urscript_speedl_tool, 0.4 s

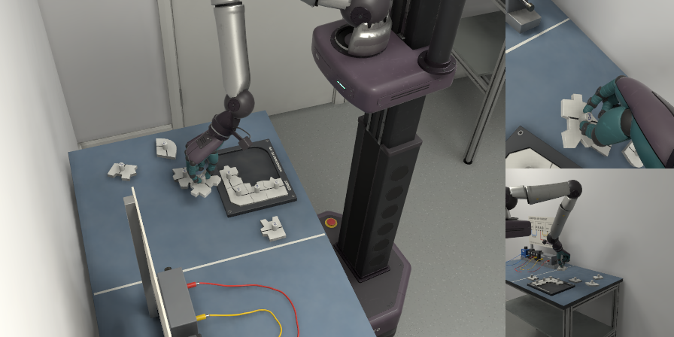R -126 1272 1137, 0 100 1, -91 0 -42, 1, tips 15 37 124, 20 62 124, 6 43 75, -10 40 66, -22 39 59. Camera 1378, 0 74 68, 100 0 0

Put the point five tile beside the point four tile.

speedl(in_tool([-0.023, -0.188, 0.007, -0.02, 0.00, -1.20]), a=5)
rq_move(254)
set_thumb([0.000, 0.000, 0.000])
set_index([0.000, 0.000, 0.000])
set_middle([0.000, 0.000, 0.000])
set_ring([0.000, 0.000, 0.000])
set_little([0.000, 0.000, 0.000])
